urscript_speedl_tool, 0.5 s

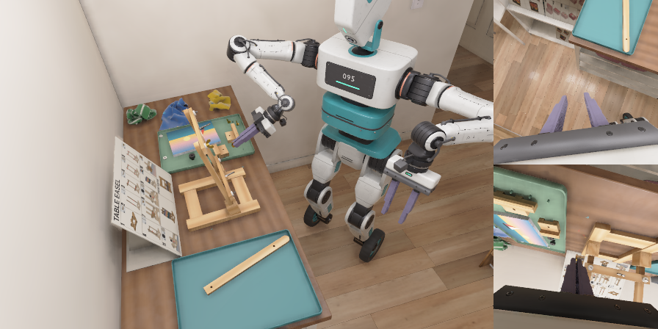R -120 908 1085, -82 54 -21, 29 7 -95, 3. L 359 834 629, -18 97 -18, -70 0 72, 42. Base. Camera 1042, -6 69 72, 100 9 0

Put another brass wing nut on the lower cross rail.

speedl(in_tool([-0.020, 0.061, 0.007, 0.03, -0.38, -0.59]), a=5) # right
rq_move(247) # right
speedl(in_tool([0.000, 0.000, 0.000, 0.00, 0.00, 0.00]), a=5) # left
rq_move(172) # left
set_base([0.000, 0.000, 0.000])
